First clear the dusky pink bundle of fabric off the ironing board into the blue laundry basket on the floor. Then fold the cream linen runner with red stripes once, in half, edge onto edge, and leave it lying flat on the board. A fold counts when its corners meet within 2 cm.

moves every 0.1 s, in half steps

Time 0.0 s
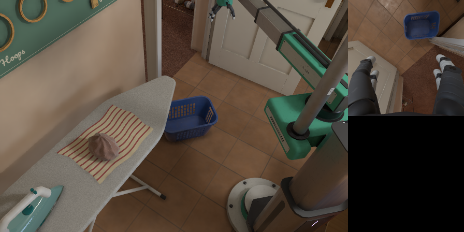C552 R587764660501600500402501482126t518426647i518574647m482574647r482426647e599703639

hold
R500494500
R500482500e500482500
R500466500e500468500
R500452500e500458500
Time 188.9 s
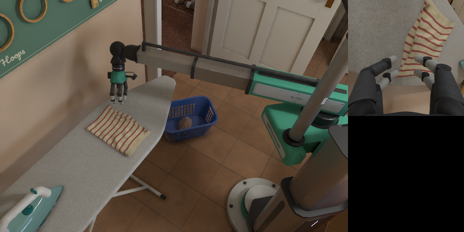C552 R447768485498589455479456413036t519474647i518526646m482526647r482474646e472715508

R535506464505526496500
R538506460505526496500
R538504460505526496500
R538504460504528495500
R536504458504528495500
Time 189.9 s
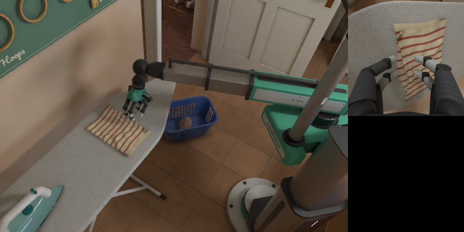C552 R466771463485593467434466433036t519474647i518526646m482526647r482474646e501715482

R530502463502526496500
R530504463501524494500
R529504469501524494500
R527502470502522496500
R526500471502520496500
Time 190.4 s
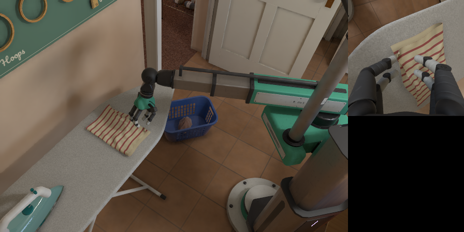C552 R473772454482595473419470450036t519474647i518526646m482526647r482474646e511715470

R523502473501520494500
R521502475499518496500
R519502476500516497500
R517502483500512497500
R509502488499506498500
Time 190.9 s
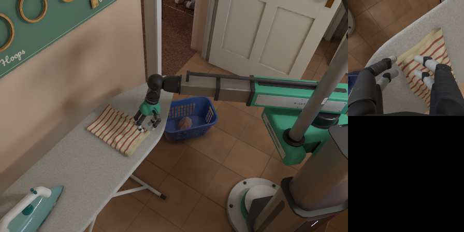C552 R478772448481595477411474463036t519474647i518526646m482526647r482474646e517715462

R502500496500502500500
R500500500
hold
Rt500505500i500496500m500496500r500503500
R500504500501502494500i500495500m500495500r500504500
R499508498503504488500i500496500r500504500
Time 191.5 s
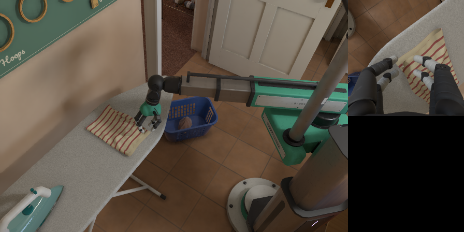C552 R478773447482596477410475465030t519477647i518523646m482523647r482476646e517715462

R499508498507504482500t500503499i500495499m500495499r500504499
R499508498507504482500t500508498i500489497m500489497r500511497
R499506498507504485500t500501500i500500501m500500501r500501500
R500504500507504485500t500498501i500503501m500503501
hold
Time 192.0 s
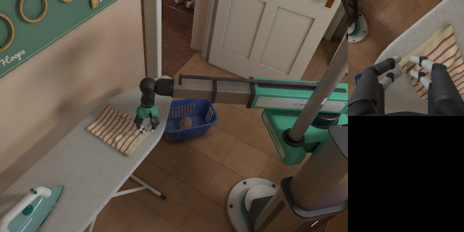C552 R478775447496599484406491467022t519481646i518518646m482518646r482481645e509715458

hold
R500500500i500501500m500501500r500499501
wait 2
R500500500498502494500
R497500500498504487500
R496500501497504482500
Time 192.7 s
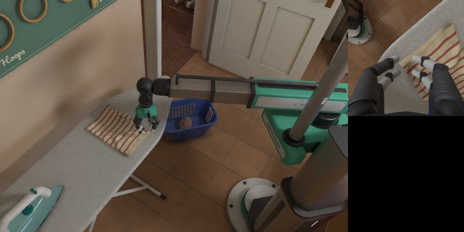C552 R478775447502599483405497469027t519479647i518521647m482521647r482479647e505715458

R496498501496506481500
R495494504496506478500
R495492504496506478500
R494490502495508479500
R496488501495508479500
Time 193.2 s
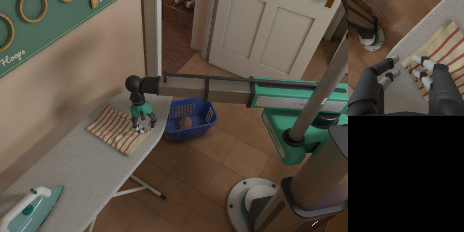C552 R477774447520596478404514475027t519479647i518521647m482521647r482479647e493715461

R497490502497506482500
R497490502498504487500
R498494501497502492500
R498498501
hold
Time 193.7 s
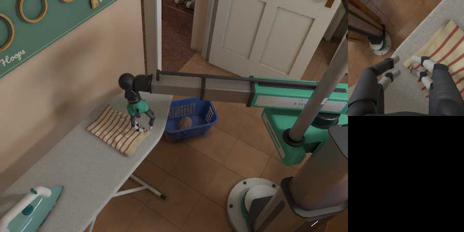C552 R477772448529592475406524477027t519479647i518521647m482521647r482479647e487716464

hold
R500502500499504506500t500503499i500497499m500496499r500504499
R502506499500508513500t500507498i500491497m500491497r500509497
R502506499500508517500t500502499i500497499m500497499r500503499
R500506500499510518500t500505499i500493498m500493498r500507498
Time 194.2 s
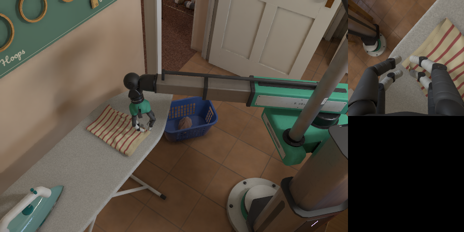C552 R476773448519595473403514482017t519483645i518516645m482516645r482485645e492715464

R500506500498512521500t500497501i500503502m500504502r500496502
R501504502499514523500t500498501
R503502500501514524500
R500500500501512524500
R500498500501512522500i500501500r500499500
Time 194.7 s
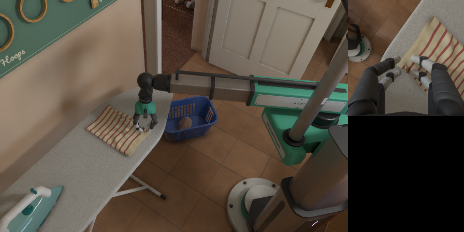C552 R476773448495596472400493495021t519481646i518518647m482519647r482481647e506715465

R502496499503512520500
R502496499501510519500
R502496499501508514500
R500498500
hold
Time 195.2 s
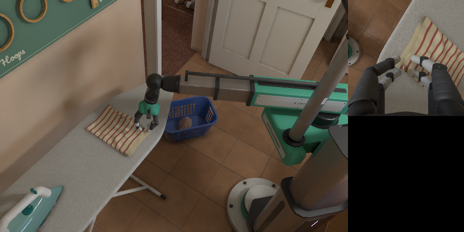C552 R476772449481595474402481502022t519481646i518519647m482519647r482481647e516715464

hold
hold
R500504500
R500518500e503518500
R500534500e503534500
R500540500e503540500
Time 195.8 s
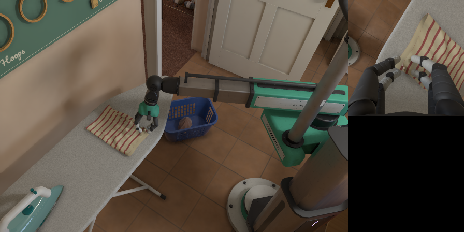C552 R475775449481595474402481501022t519481646i518519647m482519647r482481647e516719464

R500534500e503534500
R500518500
hold
hold
R497500500t500505500i500495500m500495500r500505500
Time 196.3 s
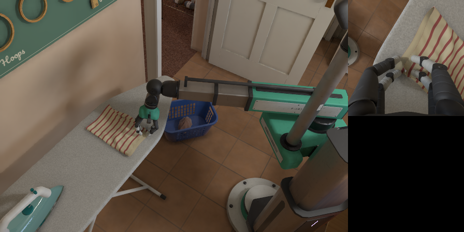C552 R475780449481595474402481501022t519481646i518519647m482519647r482481647e516724464

R494500499
Ri500495500m500494500r500505500
Rt500505500i500495500m500494500r500506500
Rt500505500i500495500m500494500r500505500
Ri500495500m500494500r500506500
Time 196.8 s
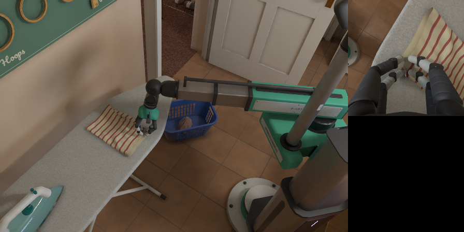C552 R475780448481595474402481501007t519489646i518512647m482512647r482488647e515724464

Rt500505500i500495500m500494500r500506500
Rt500505500i500495500m500494500r500506500
Ri500495500m500494500r500506500
Rt500505500i500494500m500493499r500507499
Rt500505500i500493500m500493499r500508499
Rt500506499i500493499m500493498
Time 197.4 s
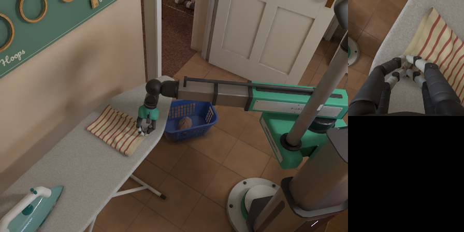C552 R475780448481595474402481501000t519495648i518507649m482508649r482493649e515724464

Rt500506497i500491496m500488495r500511495
Rt500510495i500484492m500482492r500517492
Rt500510495r500517492
Rm500482492
hold
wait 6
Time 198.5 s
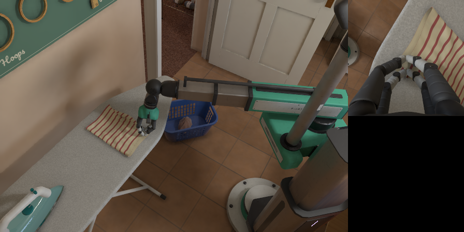C552 R475780448481595474402481502000t519495648i518506648m482507650r482495648e515724464

R503498500500500507500
R507496500501498512500
R509494498500498513500
R509494498500498513500
R509496498
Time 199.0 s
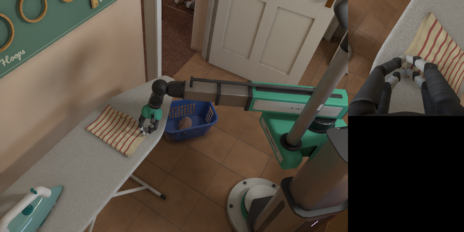C552 R477779448472592474404471500000t519495648i518506648m482507650r482495648e521724463

R506498498501498504500
R506500498502496503500
R508500497504496505500
R509500498504496505500
R512500499504496505500
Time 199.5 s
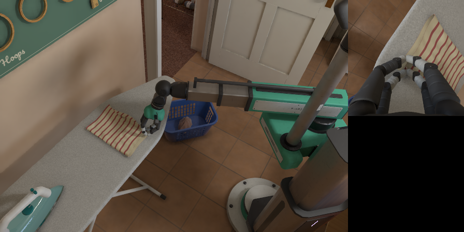C552 R479778448470592475405468496000t519495648i518506648m482507650r482495648e525724462

R510498497501496504500
R509498496501496504500
R509500498502498503500
R506500498502498503500
hold
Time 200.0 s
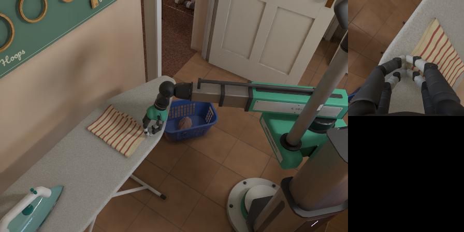C552 R481778447467591476407465493000t519495648i518506648m482507650r482495648e529724461

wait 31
Rt500508496i500487494m500485492r500512494
Rt500499498i500498496m500496495r500501496
Rt500489499i500510498m500509497r500489498
Rt500486499i500514499m500513498r500485499
Rt500488500m500514499r500484500
Rm500509500r500491500
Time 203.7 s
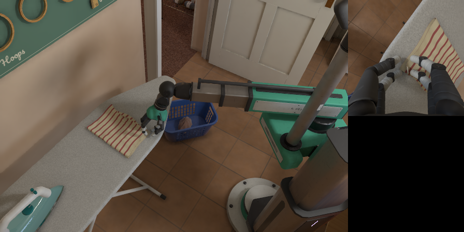C552 R481778447467591476407465493019t519482646i518517647m482517647r482483646e529724461

Ri500503500m500503500r500497500
hold
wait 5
R500500500499498498500
R498500501496498498500
R497502502496498498500
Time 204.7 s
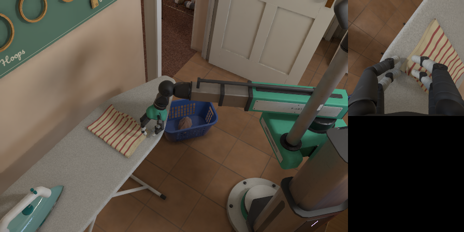C552 R481778447469591474406466492024t519480646i518520647m482520647r482480646e529724462

R497504502496496495500
R496504501496496488500
R496504501495496484500
R497506502496496481500
R495508504496496478500
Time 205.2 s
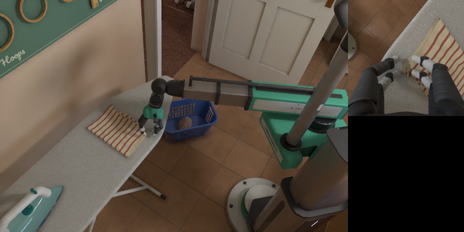C552 R480779447480593470403476490024t519480646i518520647m482520647r482480646e521724465

R494506502497496475500
R494504502497496472500
R493502500497498472500
R491500502499498471500
R493498500500498473500
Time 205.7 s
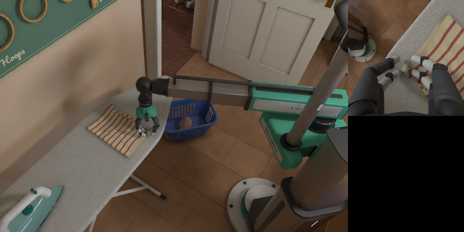C552 R479781447508594467401504487024t519480646i518520647m482520647r482480646e504724467

R494496502499500478500
R501496502500500487500
R504500502
R507500502
R508500501
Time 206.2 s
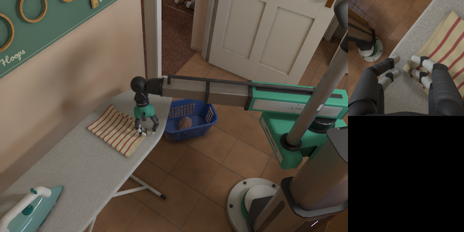C552 R479781448515593468402512487024t519480646i518520647m482520647r482480646e498724467

R508500501
R508500501
R507500502
R507500502
R506502501
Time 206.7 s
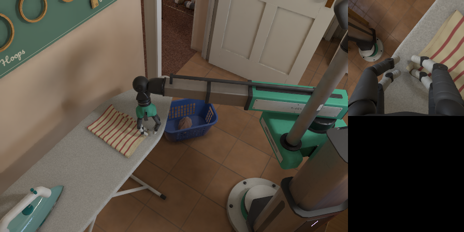C552 R481781448515593467402512487024t519480646i518520647m482520647r482480646e501724467

R506502501503498500500
R506502501504498502500
R507502500504500502500
R507504500504500502500
R507504500504500502500
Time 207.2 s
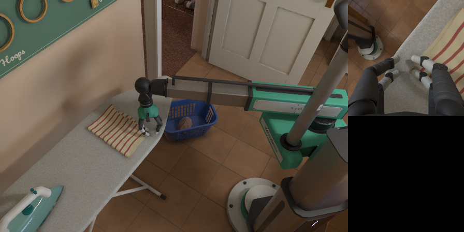C552 R483781448514594471401511487024t519480646i518520647m482520647r482480646e503724466

R507504500504500502500
R506502501504500502500
R503502500
Rm500499500
hold
Rm500498500
hold
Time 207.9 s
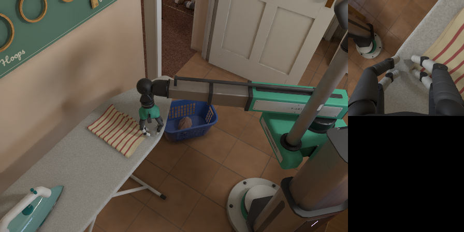C552 R484782448512595473401509487024t519480646i518520647m482521646r482480646e505724465

R501490502e498490501
R501474502e498474501
R502460499e497462500
R500460497m500501500e497460500
R500470500m500501500e497472500
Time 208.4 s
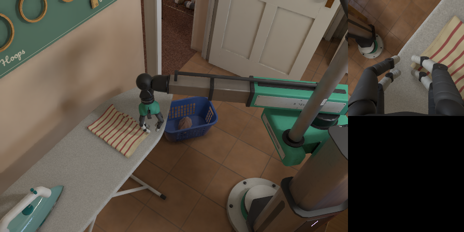C552 R484775448513595473401510487024t519480646i518520647m482519646r482480646e505717465

hold
hold
hold
R497500500t500499500i500501500m500501500r500499500
R493500500499496496500t500490500i500510500m500509500r500491500
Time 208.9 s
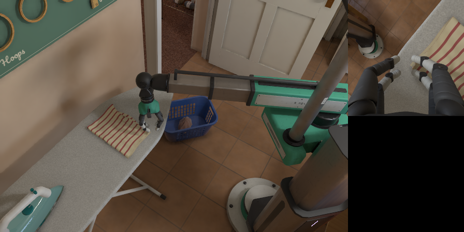C552 R484773449514595473401510487025t519480647i518520647m482521646r482480646e505715465

R487498500501492492500m500510500r500490500
R480498500503490490500
R480496500502490489500
R478496501502490489500
R478496501502488489500
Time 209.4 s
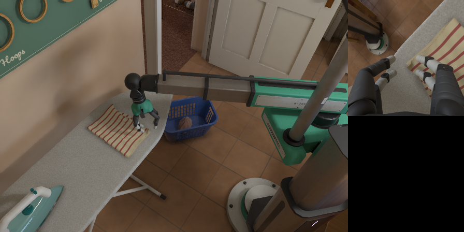C552 R480773448524594476404519479044t519470647i518530647m482530646r482470646e494715463

R483496500502490489500
R486496501501492492500
hold
hold
hold
hold
